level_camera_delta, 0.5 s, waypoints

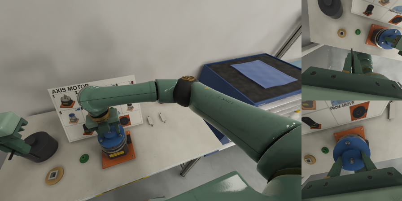R -175 462 254, 1 100 0, 95 -1 31, 56. L -347 319 124, 0 100 1, 95 0 31, 4. Base. Camera 630, 0 72 69, 100 0 0

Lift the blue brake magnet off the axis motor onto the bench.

R500486500500500500490 L500500499500500500496 B500500500
